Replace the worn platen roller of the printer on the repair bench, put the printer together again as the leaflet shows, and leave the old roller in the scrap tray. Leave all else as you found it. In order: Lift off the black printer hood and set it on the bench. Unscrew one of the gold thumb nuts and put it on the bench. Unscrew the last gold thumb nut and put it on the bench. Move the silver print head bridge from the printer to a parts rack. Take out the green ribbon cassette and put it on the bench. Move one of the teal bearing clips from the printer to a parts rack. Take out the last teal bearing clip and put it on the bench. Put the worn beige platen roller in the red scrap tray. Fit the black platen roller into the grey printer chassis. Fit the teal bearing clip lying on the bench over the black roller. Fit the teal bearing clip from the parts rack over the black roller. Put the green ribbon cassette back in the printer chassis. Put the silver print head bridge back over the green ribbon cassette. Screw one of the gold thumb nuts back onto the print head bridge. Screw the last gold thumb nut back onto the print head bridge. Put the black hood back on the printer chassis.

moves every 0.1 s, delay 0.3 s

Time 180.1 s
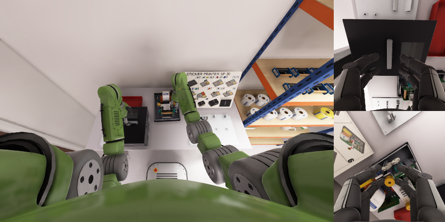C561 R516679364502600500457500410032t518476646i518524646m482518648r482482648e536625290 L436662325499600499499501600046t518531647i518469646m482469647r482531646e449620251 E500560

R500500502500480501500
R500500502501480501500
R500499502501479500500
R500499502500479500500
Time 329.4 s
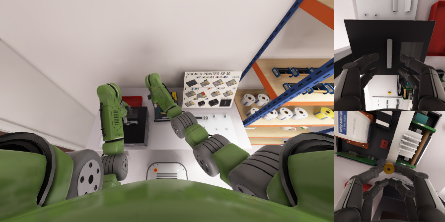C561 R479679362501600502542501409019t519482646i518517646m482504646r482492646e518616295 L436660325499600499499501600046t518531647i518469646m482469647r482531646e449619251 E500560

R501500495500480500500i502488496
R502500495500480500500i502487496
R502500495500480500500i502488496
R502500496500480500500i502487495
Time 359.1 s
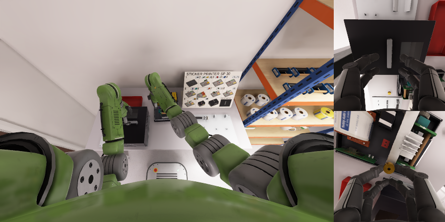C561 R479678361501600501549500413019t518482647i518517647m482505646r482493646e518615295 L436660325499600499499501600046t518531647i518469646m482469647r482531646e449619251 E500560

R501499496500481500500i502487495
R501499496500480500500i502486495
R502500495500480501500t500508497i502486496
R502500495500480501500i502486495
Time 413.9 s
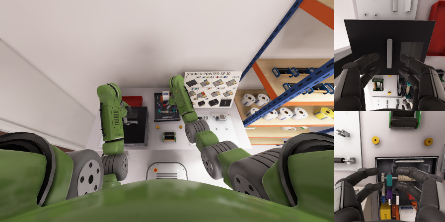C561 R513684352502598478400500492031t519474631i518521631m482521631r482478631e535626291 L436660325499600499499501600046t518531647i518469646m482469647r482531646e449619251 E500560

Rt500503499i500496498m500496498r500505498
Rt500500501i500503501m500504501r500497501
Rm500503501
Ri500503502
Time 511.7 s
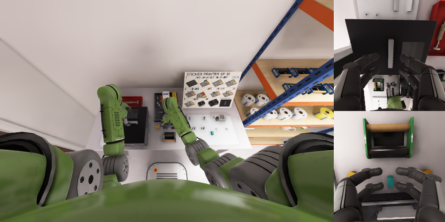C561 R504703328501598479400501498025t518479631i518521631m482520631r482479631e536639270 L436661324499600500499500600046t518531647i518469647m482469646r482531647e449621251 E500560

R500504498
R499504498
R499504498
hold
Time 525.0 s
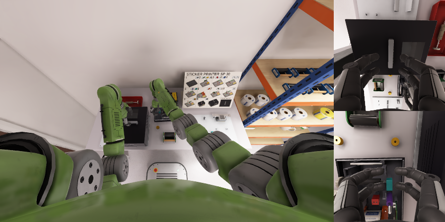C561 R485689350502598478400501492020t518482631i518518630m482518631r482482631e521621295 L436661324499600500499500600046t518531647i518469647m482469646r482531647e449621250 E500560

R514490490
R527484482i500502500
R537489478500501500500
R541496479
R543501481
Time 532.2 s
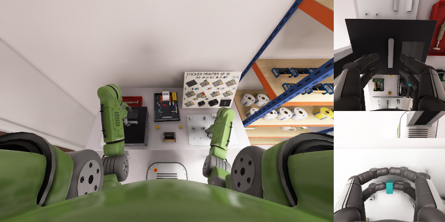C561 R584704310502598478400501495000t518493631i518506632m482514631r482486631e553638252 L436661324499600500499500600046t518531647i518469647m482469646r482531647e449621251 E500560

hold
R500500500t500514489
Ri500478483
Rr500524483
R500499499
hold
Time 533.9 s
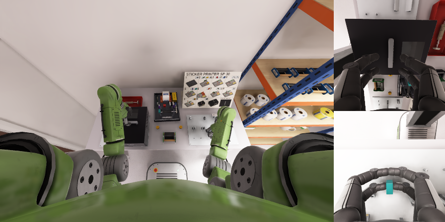C561 R584701310502598478400501495000t518494629i518504629m482513630r482487630e553637252 L436661324499600500499500600046t518531647i518469647m482469646r482531647e449621251 E500560

R479473506500501501500
R469484509
R463490511
R461491512500501500500
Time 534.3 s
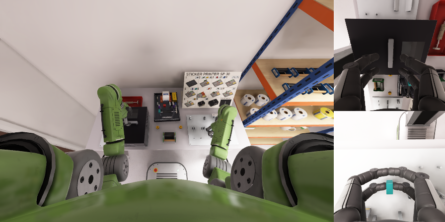C561 R583695311502598479400501496000t518494629i518504629m482513630r482487630e553636252 L436661324499600500499500600046t518531647i518469647m482469646r482531647e449621251 E500560

R462491512
R463491513
R463492513
R463492513
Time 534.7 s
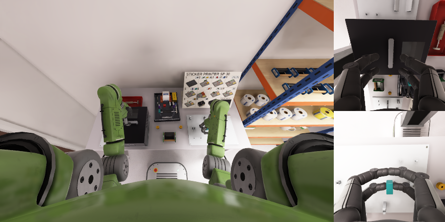C560 R569690315502598478400501497000t518494629i518504629m482513630r482487630e552635253 L436661324499600500499500600046t518531647i518469647m482469646r482531647e449621251 E500560

R464493514
R466494517
R467495520
R467496522500499501500
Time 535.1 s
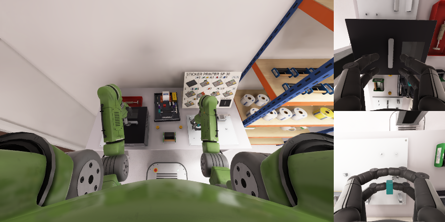C561 R553687321502598478400501497000t518494629i518504629m482513630r482487630e550634257 L436661324499600500499500600046t518531647i518469647m482469646r482531647e449621251 E500560

R467497523500498501500
R467498523501498501500
R467497523501498501500
R467497523
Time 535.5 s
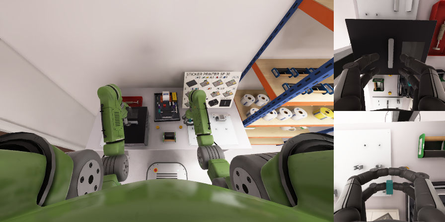C561 R539685329502598478400501497000t518494629i518504629m482513630r482487630e547633266 L436661324499600500499500600046t518531647i518469647m482469646r482531647e449621251 E500560

R467497523501499501500
R469499524501498500500
R474502528
R481505529
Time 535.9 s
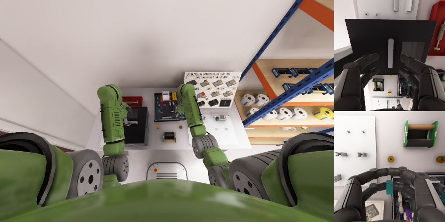C561 R525684339502597478400501494000t518494629i518504629m482513630r482487630e542631277 L436661324499600500499500600046t518531647i518469647m482469646r482531647e449621251 E500560

R490504519
hold
hold
R502498498501500501500
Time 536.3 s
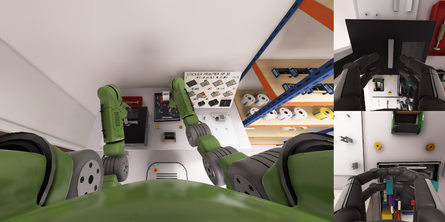C561 R514685350503597478400502492000t518494629i518504629m482513630r482487630e535627289 L436661324499600500499500600046t518531647i518469647m482469646r482531647e449621250 E500560

hold
hold
R501502500
R501504500
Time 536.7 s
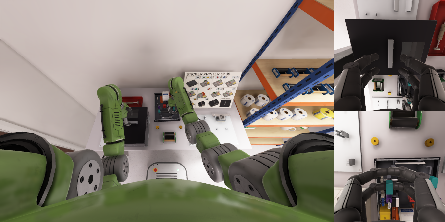C561 R513686351503598478400501492000t518494629i518504629m482513630r482487630e535626290 L436661324499600500499500600046t518531647i518469647m482469646r482531647e449621250 E500560

R501504499
R500503498
R500503498
R501503498
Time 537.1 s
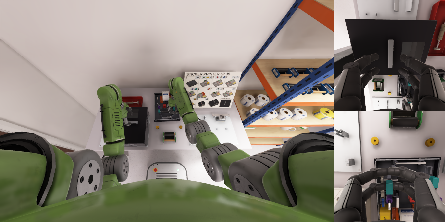C561 R513687352502598478400501492000t518494629i518504629m482513630r482487630e535626290 L436661324499600500499500600046t518531647i518469647m482469646r482531647e449621250 E500560

R501502499
hold
hold
hold
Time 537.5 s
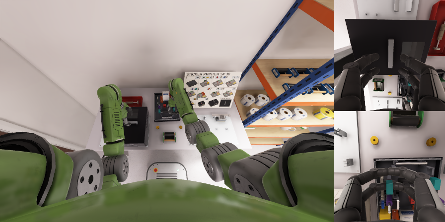C561 R513688351502598478400501492000t518494629i518504629m482513630r482487630e535627290 L436661324499600500499500600046t518531647i518469647m482469646r482531647e449621250 E500560

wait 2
R501499498
R502499499
hold
R501499499
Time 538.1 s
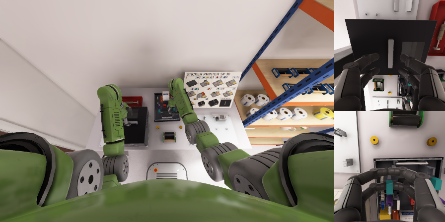C561 R513689351502598478400501492000t518494629i518504629m482513630r482487630e535627290 L436661324499600500499500600046t518531647i518469647m482469646r482531647e449621250 E500560

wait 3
R500500499
hold
R500501499
R500501499
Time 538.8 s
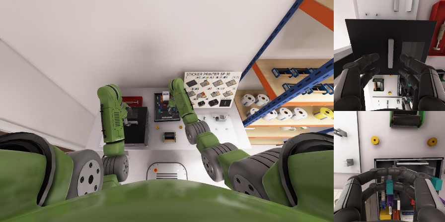C561 R514689351502598478400501492000t518494629i518504629m482513630r482487630e535627290 L436661324499600500499500600046t518531647i518469647m482469646r482531647e449621250 E500560

R500501499
R501501499
R501501499
R501501499
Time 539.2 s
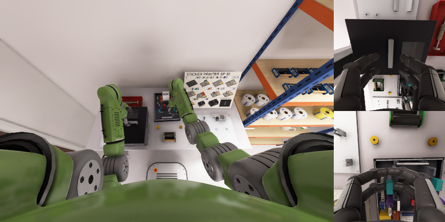C561 R513689351502598478400501492000t518494629i518504629m482513630r482487630e535627290 L436661324499600500499500600046t518531647i518469647m482469646r482531647e449621250 E500560

R500501499
R501502498
hold
R501501499
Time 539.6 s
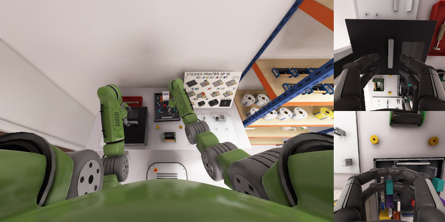C561 R514690352502598478400501492000t518494629i518504629m482513630r482487630e535627290 L436661324499600500499500600046t518531647i518469647m482469646r482531647e449621250 E500560

R500501500
R500501500
R500501499
R500501499
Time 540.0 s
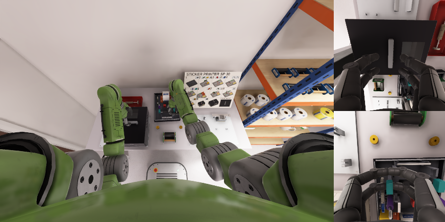C561 R514691352502598478400501493000t518494629i518504629m482513630r482487630e535627290 L436661324499600500499500600046t518531647i518469647m482469646r482531647e449621250 E500560

R500501499
hold
hold
hold
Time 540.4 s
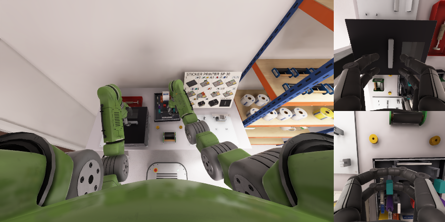C561 R513692352502598478400501492000t518494629i518504629m482513630r482487630e535627290 L436661324499600500499500600046t518531647i518469647m482469646r482531647e449621250 E500560

R501500499
hold
R501501499
hold
R500502498
hold
R500503499
R501504499
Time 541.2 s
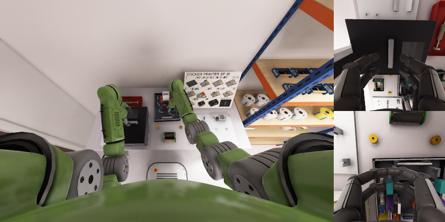C561 R514692352502598479400501492000t518494629i518504629m482513630r482487630e535627290 L436661324499600500499500600046t518531647i518469647m482469646r482531647e449621251 E500560

hold
R501505499
hold
R501506499r500524484
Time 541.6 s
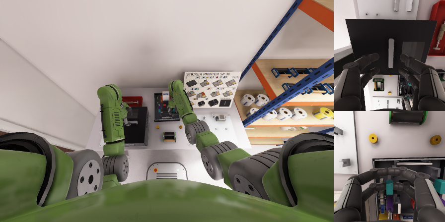C560 R513692352502598479400501493000t518494629i518504629m482513630r482487630e535627291 L436661324499600500499500600046t518531647i518469647m482469646r482531647e449621251 E500560

hold
R501507499
R501508499
R500500501500500500500
R501499500499500500500
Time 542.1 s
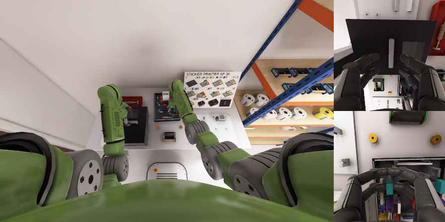C560 R513692353502598480400501493000t518494629i518504629m482513629r482487629e535628291 L436661325499600500499500600046t518531647i518469647m482469646r482531647e449621252 E500560

hold
hold
hold
hold
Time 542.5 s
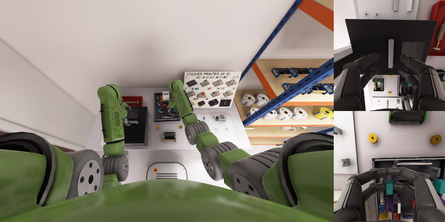C560 R513692352502598479400501493000t518494629i518504629m482513630r482487630e535628290 L436661324499600500499500600046t518531647i518469647m482469646r482531647e449621251 E500560

R501499500
R501499499t501510492i500484487m500481487r500520487
Rt500500498i500498496m500492495r500508495
Rt500491501i500511501m500502500r500498500
Rt500490502i500513502m500505501r500495501
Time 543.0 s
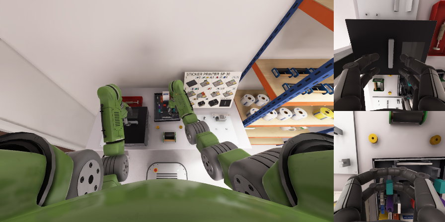C561 R514692352502598479400501493000t518494629i518504629m482513630r482487630e535628290 L436661324499600500499500600046t518531647i518469647m482469646r482531647e449621251 E500560

Rm500505501r500495501
Rt500496501i500506501r500495501
R501499499m500501500r500495501
Rr500494502
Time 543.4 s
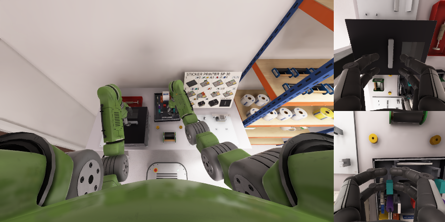C561 R514692352502598479400501493008t518487630i518511630m482515630r482486630e535628290 L436661324499600500499500600046t518531647i518469647m482469646r482531647e449621250 E500560

R501499499500500500500
Rr500494502
R502499499
Rr500494502
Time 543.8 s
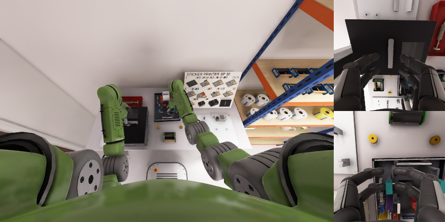C561 R513692352502598479400500493018t518483631i518517630m482518631r482485630e535628290 L436661324499600500499500600046t518531647i518469647m482469646r482531647e449621250 E500560

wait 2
Rr500493503
hold
R502496499
R503493499
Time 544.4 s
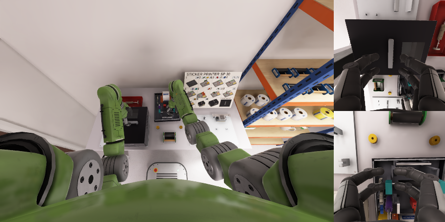C561 R513692352502598479400500492018t518483631i518517630m482518631r482484630e535627290 L436661324499600500499500600046t518531647i518469647m482469646r482531647e449621250 E500560

R503490498
R502490498r500498500
R500494497r500503499
Rr500504498
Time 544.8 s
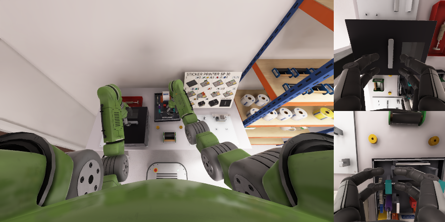C561 R514691351502598479400501492018t518483631i518517630m482518631r482481632e536627290 L436661324499600500499500600046t518531647i518469647m482469646r482531647e450621250 E500560

R500499499r500504499
hold
hold
hold
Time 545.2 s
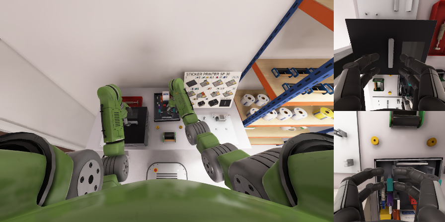C561 R513688351502598479400500493018t518483631i518517630m482518631r482480631e535627290 L436661324499600500499500600046t518531647i518469647m482469646r482531647e449621251 E500560

R499490488502492502500t500495500i500505500m500504500r500495500
R498481478503485503500t500490500i500511500m500510500r500490500
R497480473504482504500t500486502i500515502m500515502r500485502
R496486475503481503500t500486506i500517509m500517509r500483509
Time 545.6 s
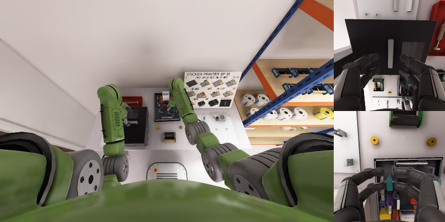C561 R514688351502598479400501493018t518483631i518517630m482518631r482483631e535627289 L436661324499600500499500600046t518531647i518469647m482469646r482531647e449621250 E500560

R495494477503480502500t500484514i500516515m500516515r500483515
R495499480502481502500t500483513i500518513m500518513r500482512
R496502481502481502500t500484508i500516507m500516507r500484507
R496502481502481501500r500490502
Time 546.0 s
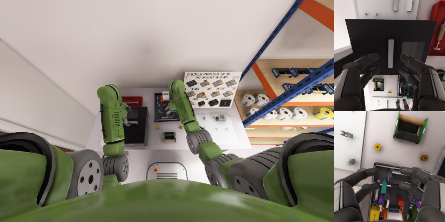C561 R512681343502599485405497470048t518468634i518532634m482532634r482468634e537630279 L436661324499600500499500600046t518531647i518469647m482469646r482531647e449621251 E500560

R496502480503481501500m500505500
R496501479503481502500t500497500
R496501480503481502500
R496501481502481501500t500499500
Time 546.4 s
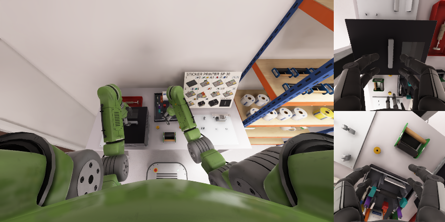C561 R510682335503599489417496445088t518448647i518552647m482552647r482447647e538632270 L436661324499600499499501600046t518531647i518469647m482469646r482531647e449621251 E500560

R496501482502481501500
R496502481502481502500
R496502481503481502500
R496502480503481502500
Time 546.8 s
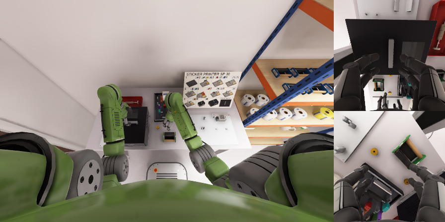C560 R508682327503600494435498424092t518446647i518554647m482554647r482446647e540634262 L436661324499600500499500600046t518531647i518469647m482469646r482531647e449621251 E500560

R497504480502481501500
R497507480501481501500
R496511482501481501500
R496514482500481501500
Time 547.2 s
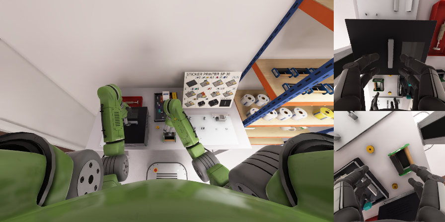C561 R507683320502600499458500409092t518446647i518554647m482554647r482446647e543636254 L436661324499600500499500600046t518531647i518469647m482469646r482531647e449621251 E500560

R496514483500481500500
R497513484500482500500
R498508489500488500500
hold
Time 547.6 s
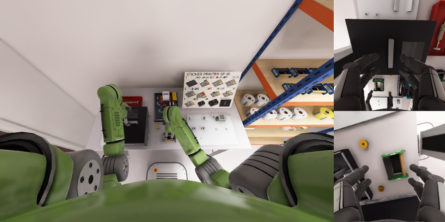C560 R505687312501600500485501401092t518446647i518554647m482554647r482446647e546637248 L436661324499600500499500600046t518531647i518469647m482469646r482531647e449621251 E500560

hold
R500500499
hold
Rt500497500i500503500m500503500r500497500
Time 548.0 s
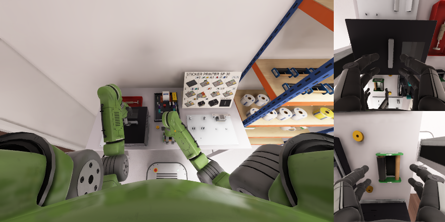C560 R504691308501600501502501400092t518446647i518554647m482554647r482446647e548638245 L436661324499600500499500600046t518531647i518469647m482469646r482531647e449621251 E500560

Rt500490501i500510501m500509501r500490501
Rt500484500i500516500m500516500r500484500
Rt500485499i500516499m500516499r500484499
Rm500510499
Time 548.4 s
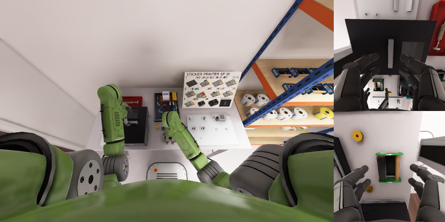C561 R504691308501600500502500400096t518444647i518556647m482556647r482444647e548638245 L436661324499600500499500600046t518531647i518469647m482469646r482531647e449621251 E500560

hold
hold
hold
R500502499t500505500i500496500m500497500r500504500
